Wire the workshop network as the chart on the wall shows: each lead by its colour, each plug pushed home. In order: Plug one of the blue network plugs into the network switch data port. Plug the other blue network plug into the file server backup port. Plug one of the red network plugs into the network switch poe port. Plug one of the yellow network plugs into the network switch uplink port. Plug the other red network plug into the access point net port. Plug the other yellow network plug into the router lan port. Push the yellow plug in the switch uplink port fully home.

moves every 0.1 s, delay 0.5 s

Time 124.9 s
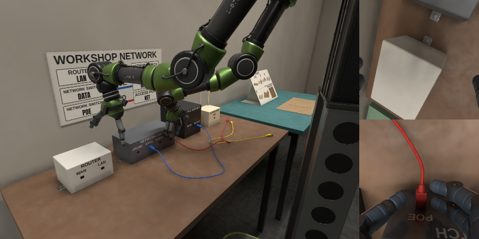C520 R494608493499600505441504419027t500478645i512521647m488521647e568525477 L430584442470594516584534457126t500575645i512426647m488426647e509518402

R560487523498515507500
R557490530499517506500
R554494536499518504500
R551496543499520502500
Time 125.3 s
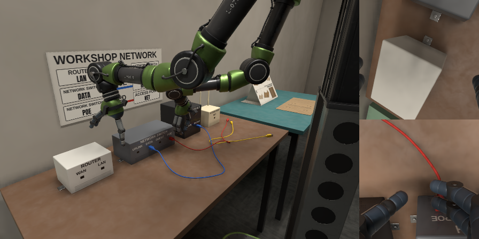C520 R508601494496600504433501426027t500478645i512521647m488521647e587531478 L430584442470594516584534457126t500575645i512426647m488426647e509517402

R548496547499521501500
R547496550499522500500
R547497551499523499500
R548498550499523498500
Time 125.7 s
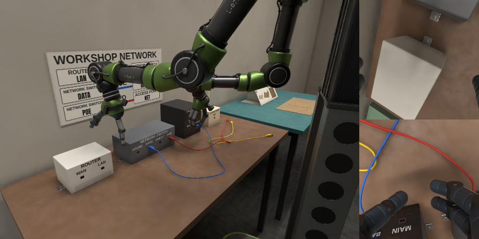C520 R529597504489599503420493441027t500478645i512521647m488521647e606532477 L430584442470594516584534457126t500575645i512426647m488426647e509517402

R548498548499523498500
R547499548499523498500
R546500548498523499500
R544502550498522499500
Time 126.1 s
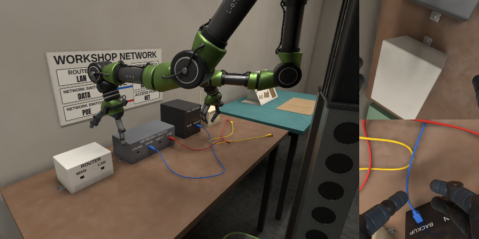C520 R544596519488599504408491462027t500478645i512521647m488521647e613532474 L430584442470594516584534457126t500575645i512426647m488426647e509517402

R541502552498521500500
R538504554499520500500
R535504556499519500500
R532507558499517500500
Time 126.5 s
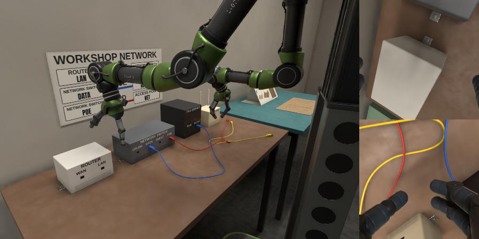C520 R558596533491599504402491483027t500478645i512521647m488521647e611532472 L430584442470594516584534457126t500575645i512426647m488426647e509517402

R530508559499516500500
R528509558499515500500
R526509557499514500500
R521512552499512500500
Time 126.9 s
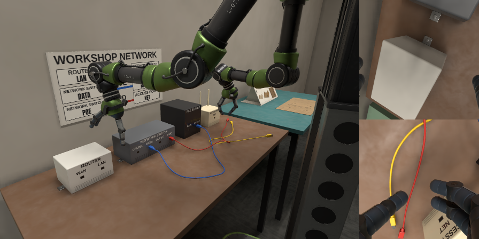C520 R571597550491600503401490507027t500478645i512521647m488521647e605533477 L430584442470594516584534457126t500575645i512426647m488426647e509517402

R514516546500510500500
R506521537500507500500
R500523529
R496523522
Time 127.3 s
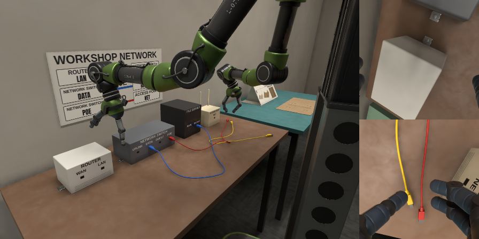C520 R582601571491600503404490527027t500478645i512521647m488521647e599531493 L430584442470594516584534457126t500575645i512426647m488426647e509517402

R494521516
R495516511
R497511507
hold
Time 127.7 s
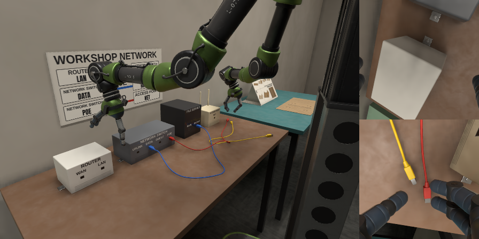C520 R585607584491600503407490536027t500478645i512521647m488521647e596527508 L430584443470594516584534457126t500575645i512426647m488426647e509517402

R499502501
hold
hold
hold
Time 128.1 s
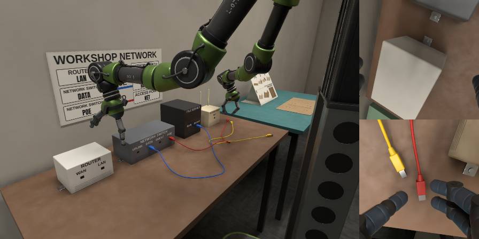C520 R583613589491600503407490536027t500478645i512521647m488521647e594524516 L430584443470594515584534457126t500575645i512426647m488426647e509517402

hold
R501499499
hold
R501498498
